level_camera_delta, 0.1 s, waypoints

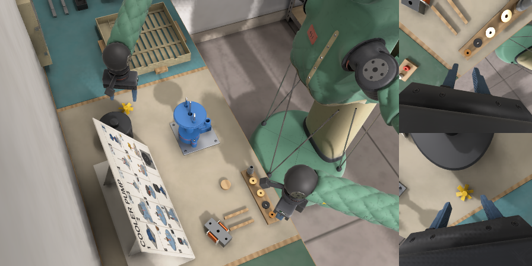R -210 1232 916, 0 100 0, -100 0 5, 68. L 308 1209 493, -1 100 2, 54 -1 84, 34. Base. Camera 1306, 4 85 53, 100 -5 0

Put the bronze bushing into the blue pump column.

R500500500 L494502504500503500500 B500500500
